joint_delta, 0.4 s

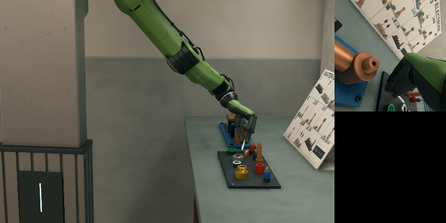R joints 2 40 58 -88 80, 241 -599 48, -46 4 -88, -18 -98 5, 0, tips 15 39 125, 17 55 127, 7 44 65, -10 41 57. Torso joints 914. Base. Camera -1660 -528 560, 97 10 -22, 11 -99 1

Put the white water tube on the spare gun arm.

R446540643389533500t502511496i501488496m500501497r500502498
